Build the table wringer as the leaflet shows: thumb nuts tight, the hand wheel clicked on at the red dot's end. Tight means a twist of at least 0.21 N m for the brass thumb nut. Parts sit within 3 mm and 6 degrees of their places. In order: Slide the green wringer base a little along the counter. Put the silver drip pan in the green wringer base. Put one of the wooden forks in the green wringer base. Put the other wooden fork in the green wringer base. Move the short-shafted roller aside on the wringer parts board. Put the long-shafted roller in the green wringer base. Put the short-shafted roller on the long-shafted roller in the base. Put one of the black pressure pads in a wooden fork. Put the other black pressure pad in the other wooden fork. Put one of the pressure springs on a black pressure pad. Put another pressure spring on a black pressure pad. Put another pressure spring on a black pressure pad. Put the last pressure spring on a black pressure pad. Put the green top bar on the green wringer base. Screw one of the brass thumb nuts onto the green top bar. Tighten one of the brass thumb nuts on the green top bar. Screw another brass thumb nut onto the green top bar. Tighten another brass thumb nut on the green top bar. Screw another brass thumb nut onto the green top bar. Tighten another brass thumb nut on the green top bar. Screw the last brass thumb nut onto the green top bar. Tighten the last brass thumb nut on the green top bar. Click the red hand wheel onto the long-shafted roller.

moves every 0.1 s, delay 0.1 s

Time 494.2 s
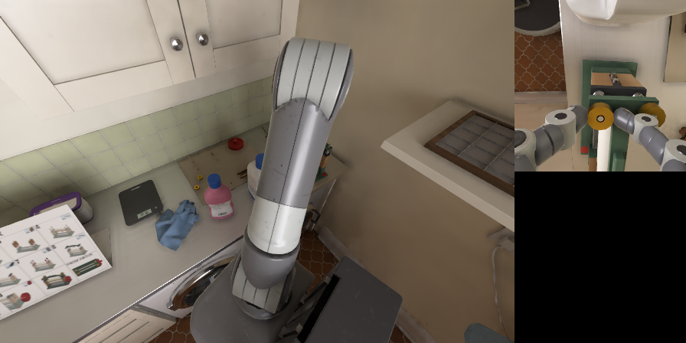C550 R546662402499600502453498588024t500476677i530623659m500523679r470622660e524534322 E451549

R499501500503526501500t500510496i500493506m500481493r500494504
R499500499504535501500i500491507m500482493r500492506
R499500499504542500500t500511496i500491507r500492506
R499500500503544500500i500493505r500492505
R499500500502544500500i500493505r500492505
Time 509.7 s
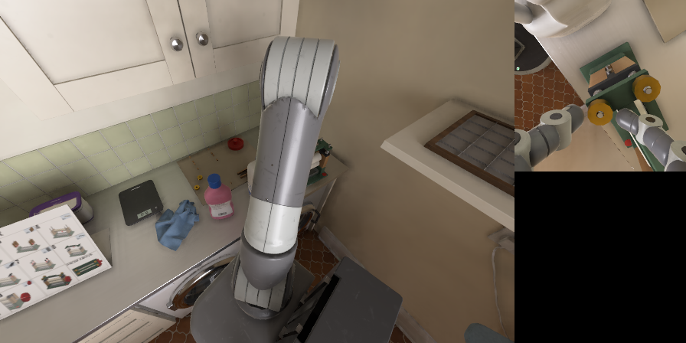C550 R546660402499600501483499599033t500471676i530625657m500527678r470625657e521534322 E451549

R500503500500467500500
R500503500500477500500
R500503500500486500500
R500502500500493500500
R500502500500497500500
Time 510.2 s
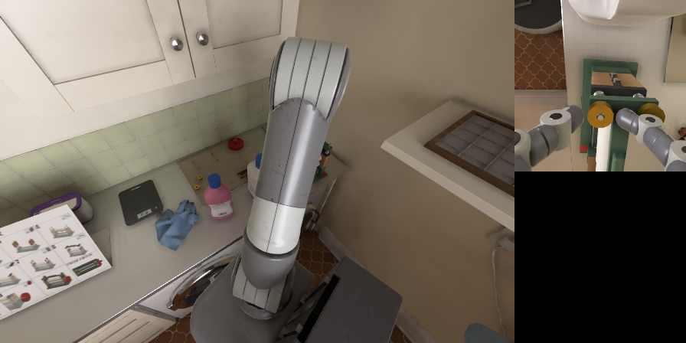C550 R546662402499600501446499584033t500471676i530625657m500527678r470625657e524535323 E451549

hold
hold
hold
R500499500500501500500t500506500m500495500
R500499500500503500500
R500500499501506501500t500506500m500495500
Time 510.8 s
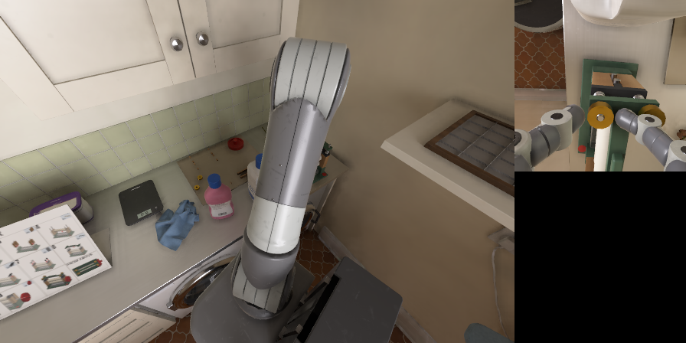C550 R546662402499600501447499585027t500474676i530625657m500524678r470625657e524535323 E451549

R500500499501509501500t500501500m500499500
R500500499502517501500t500504498i500498502m500493497r500498502
R499501500503526501500t500508497i500493506m500486495r500494505
R499501499503535501500t500511496i500493506m500483494r500493506
R499500499504541500500i500492506r500493506
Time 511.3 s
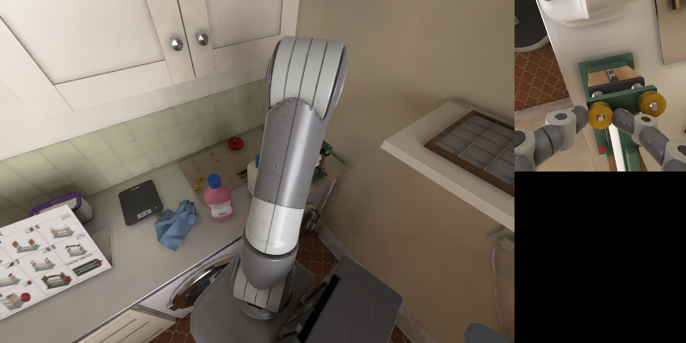C550 R546662402499600506486494599021t500477676i530620661m500521677r470620661e521533321 E451549

R499500500503544499500i500492506r500492506
R499500500502545500500t500510497i500492506r500492506
R499500501501545500500i500492505r500492506
R499500501500545500500i500492505r500492505e489502505
R499500501500546500500i500492505r500495503
